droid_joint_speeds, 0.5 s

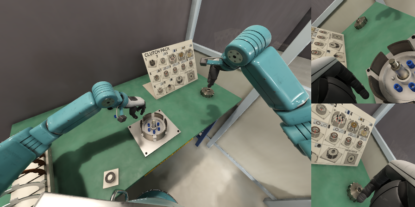R joints 69 30 -44 106 34 -106 54, 557 -190 248, 4 -1 -100, 98 -17 4, 9, tips 15 30 125, 15 63 126, 6 44 74. L joints 44 39 -46 118 46 -75 17, 460 124 98, 1 0 -100, -77 64 0, 8, tips 15 -30 124, 15 -63 125, 6 -44 74. Torso joints 341. Base. Camera 136 8 546, 67 7 -74, 10 -100 0

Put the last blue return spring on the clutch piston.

[0.00, 0.00, 0.00, 0.00, 0.00, 0.00, 0.00, 0.91, 0.000, 0.000, 0.000, 0.000, 0.000, 0.000, 0.000, 0.000, 0.000, 0.02, 0.31, 0.09, -0.59, 1.00, 0.30, -1.52, 0.91, 0.000, 0.000, 0.000, 0.000, 0.000, 0.000, 0.000, 0.000, 0.000, 0.000, 0.000, 0.000, 0.000]
